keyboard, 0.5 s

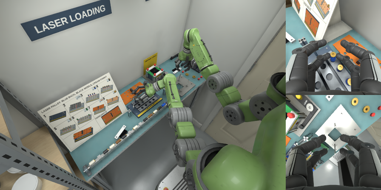R 282 709 814, 0 100 6, 100 0 -3, 30, tips 19 -23 146, 18 23 146, -18 23 146, -18 -23 146. L -49 802 627, -85 51 -10, -11 1 99, 30, tips 18 23 147, 18 -23 147, -18 -14 148, -18 14 148. Base. Camera 874, 0 78 62, 100 0 0

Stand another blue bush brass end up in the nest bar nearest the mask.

R> x1 L> f4 w1 x1
